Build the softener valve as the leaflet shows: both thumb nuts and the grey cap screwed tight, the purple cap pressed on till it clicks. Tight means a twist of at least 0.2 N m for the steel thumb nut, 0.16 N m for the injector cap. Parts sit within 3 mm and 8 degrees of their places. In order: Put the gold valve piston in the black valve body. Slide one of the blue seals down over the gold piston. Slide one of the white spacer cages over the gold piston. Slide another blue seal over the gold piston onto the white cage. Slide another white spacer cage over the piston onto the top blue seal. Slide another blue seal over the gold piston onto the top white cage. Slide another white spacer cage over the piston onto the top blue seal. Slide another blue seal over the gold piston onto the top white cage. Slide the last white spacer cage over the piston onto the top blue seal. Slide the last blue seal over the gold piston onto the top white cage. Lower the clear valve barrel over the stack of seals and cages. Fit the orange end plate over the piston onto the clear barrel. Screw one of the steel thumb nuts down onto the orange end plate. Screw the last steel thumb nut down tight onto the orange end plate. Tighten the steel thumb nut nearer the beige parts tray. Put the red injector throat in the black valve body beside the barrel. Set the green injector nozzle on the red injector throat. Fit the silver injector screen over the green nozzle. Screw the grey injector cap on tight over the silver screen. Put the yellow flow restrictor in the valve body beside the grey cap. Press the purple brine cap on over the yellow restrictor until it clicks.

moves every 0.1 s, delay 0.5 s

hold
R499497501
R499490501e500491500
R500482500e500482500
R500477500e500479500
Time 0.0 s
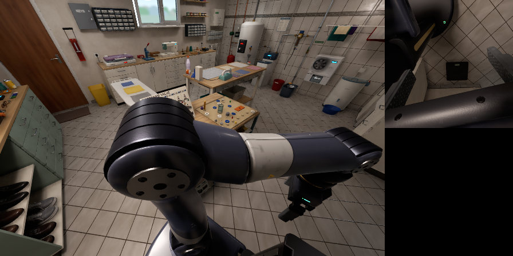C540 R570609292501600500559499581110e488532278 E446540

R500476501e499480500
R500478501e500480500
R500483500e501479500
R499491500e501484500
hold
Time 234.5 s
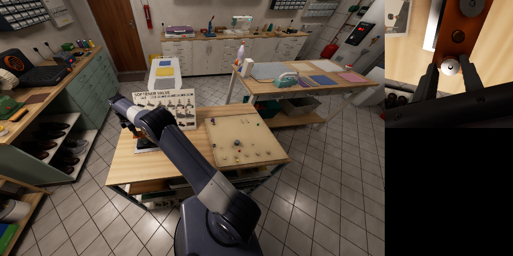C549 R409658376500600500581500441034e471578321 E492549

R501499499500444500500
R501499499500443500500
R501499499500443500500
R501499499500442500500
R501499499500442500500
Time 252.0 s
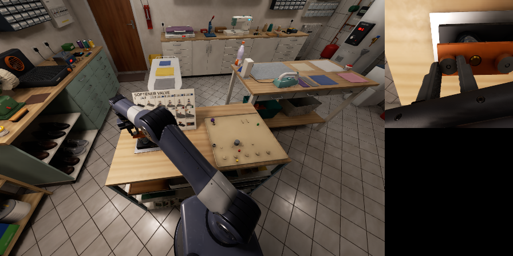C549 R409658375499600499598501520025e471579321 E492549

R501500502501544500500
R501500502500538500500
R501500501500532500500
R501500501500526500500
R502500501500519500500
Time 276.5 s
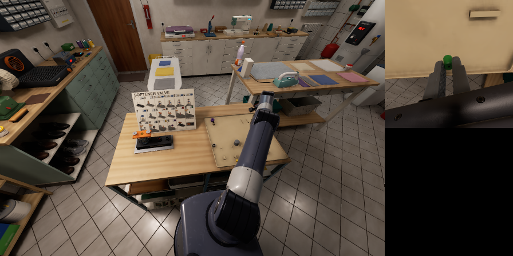C549 R622673422521597509462500592012e570592344 E492549

R440496484500505501500
R439495484500506501500
R438495485499505500500
R438495485499505500500
R438495484500506501500
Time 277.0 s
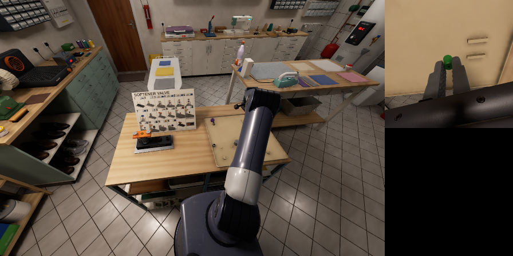C549 R590666415522597508468500595012e552568338 E492549

R440495484500506501500
R440496485500506500500
R439496485500506500500
R439495485500506500500
R438495485500506501500
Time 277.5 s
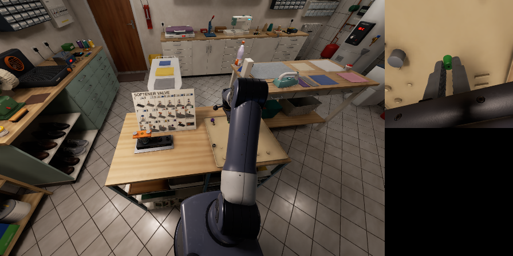C549 R555664407522597505478500598012e535558333 E492549

R439496485499506501500
R439495485499506501500
R440495485500506500500
R439496484500505500500
R441496485500505501500
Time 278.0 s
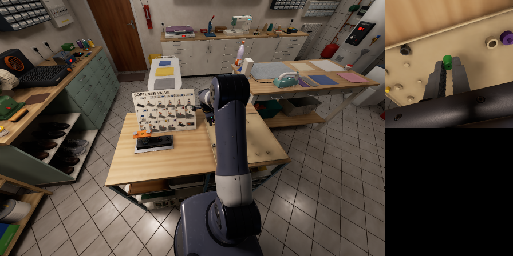C549 R522662399523597503490499599012e519555329 E492549

R440495486500505501500
R440496485500505501500
R439498485500504500500
R442500486500503500500
R446504486500503501500
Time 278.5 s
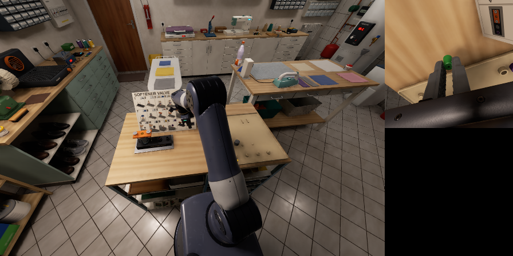C549 R487660391523597500501500600012e502557326 E492549

R457510489500503501500
R470515492
R484516496
R494514498
R500508499
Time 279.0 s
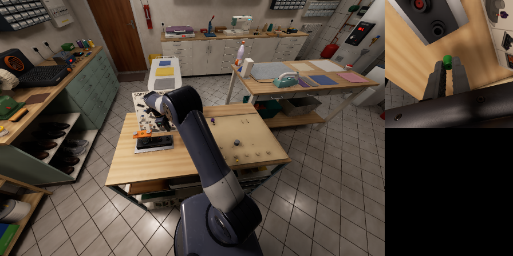C549 R454659383523597498509500600012e486565324 E492549

R501502499
hold
hold
hold
hold
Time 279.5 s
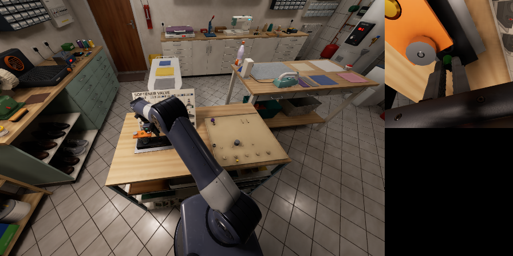C549 R442667380522597497511500599012e480572325 E492549

R503499500
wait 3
R501500499
R501502499
R501504499
R501505499
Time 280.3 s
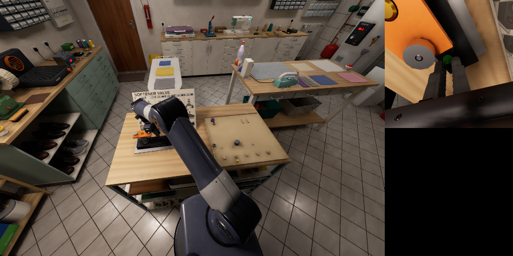C549 R443667380522598497511500599012e480572325 E492549

R501505499
R500504499
R501503499
R501503499
R501503499
R501504499
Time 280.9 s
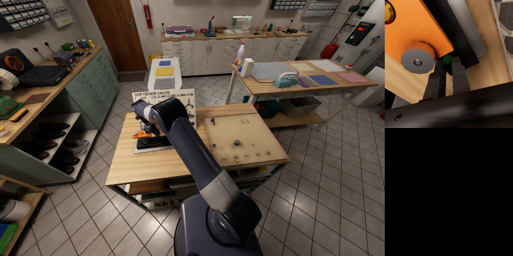C549 R443669380522597497511500599012e480573325 E492549

R501503499
R501502499
R501501499
R501501500
R501501500
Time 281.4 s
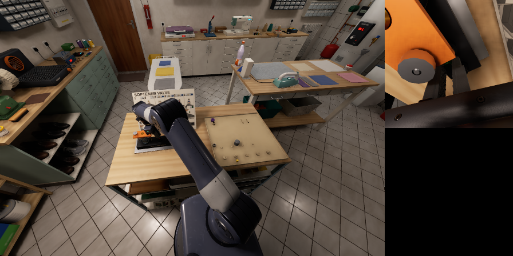C549 R442671380522598497511500599012e479575326 E492549

R501502499
R501502499
R501502499
R501502499
hold
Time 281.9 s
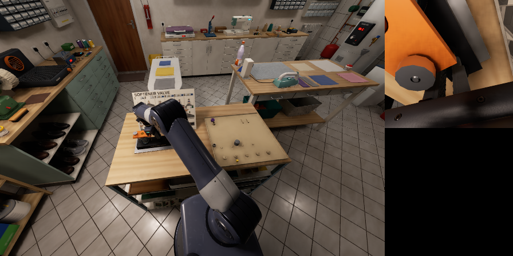C549 R442673380522597497511500599012e479575326 E492549

hold
R501499499500500500520
hold
hold
hold
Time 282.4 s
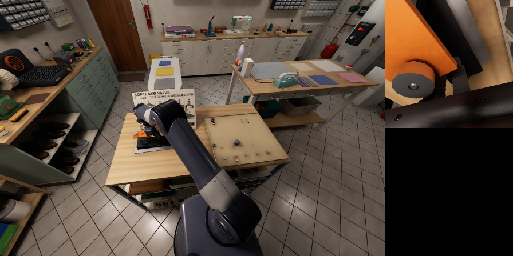C549 R442674380522597497511500599012e479576326 E492549

R501498499
R502490499
R503481499
R513475499
R525473498500500501500
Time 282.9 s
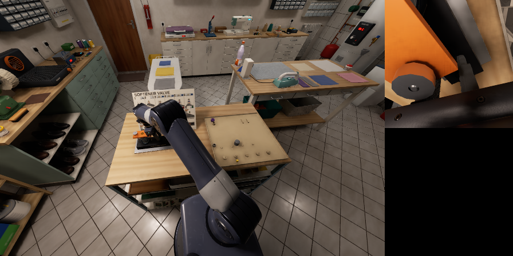C549 R442675380522597497511500599032e479576326 E492549

R541478497500499502500
R554488496500497503500
R562496496500495504500
R563502495500495504500
R563505495500495504500
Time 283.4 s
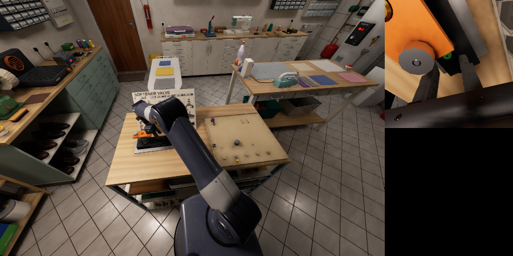C549 R446666380522598498511500599032e484568324 E492549

R563506495500494505500
R563506496500494505500
R562506496500495505500
R562507495500495505500
R562508495500494505500
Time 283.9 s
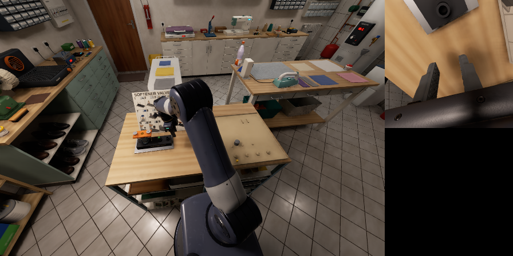C549 R476663378515599499504500600032e503552320 E492549

R559511495500495504500
R555513496500496503500
R544517497499497502500
R532520497499498502500
R519519498
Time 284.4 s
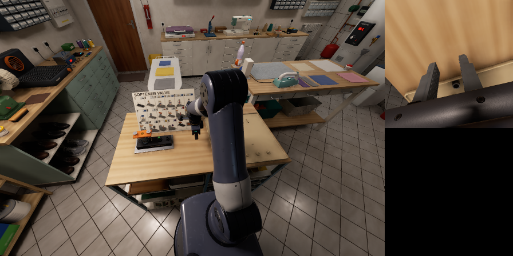C549 R511667376505600500493500600032e522547320 E492549

R508515499
R502509499
R500503499
hold
hold
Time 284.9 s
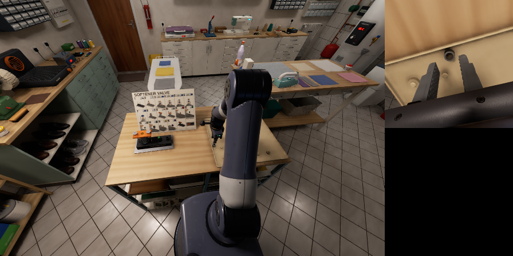C549 R535676375499600500487500599032e534550325 E492549

hold
hold
hold
R499500500
hold
